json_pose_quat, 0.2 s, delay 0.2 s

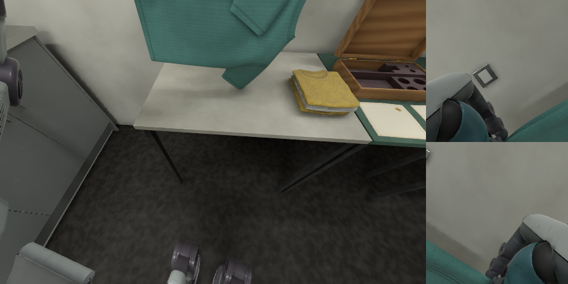R 812 -47 393, 34 6 -94, 92 20 34, 0, tips 21 49 153, 32 64 155, 7 55 151. L 725 377 394, 34 7 -94, -92 -19 -35, 0, tips 20 -46 153, 30 -63 155, 6 -61 153. Base. Head 17 57. Camera 246 21 412, 52 16 -84, 29 -96 0
{"right": {"position": [0.812, -0.047, 0.393], "rotation": [0.114, 0.618, 0.767, 0.132], "gripper": 0.000, "thumb": [0.021, 0.049, 0.153], "index": [0.032, 0.064, 0.155], "middle": [0.007, 0.055, 0.151]}, "left": {"position": [0.725, 0.377, 0.394], "rotation": [0.136, -0.764, 0.621, -0.111], "gripper": 0.000, "thumb": [0.020, -0.046, 0.153], "index": [0.030, -0.063, 0.155], "middle": [0.006, -0.061, 0.153]}, "base": [0.000, 0.000, 0.000], "head": [0.297, 0.992]}

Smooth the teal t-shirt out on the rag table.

{"right": {"position": [0.814, -0.046, 0.393], "thumb": [0.026, 0.081, 0.138], "index": [0.028, 0.041, 0.144], "middle": [0.007, 0.051, 0.149]}, "left": {"position": [0.727, 0.377, 0.395], "thumb": [0.025, -0.078, 0.140], "index": [0.029, -0.040, 0.144], "middle": [0.007, -0.053, 0.149]}}
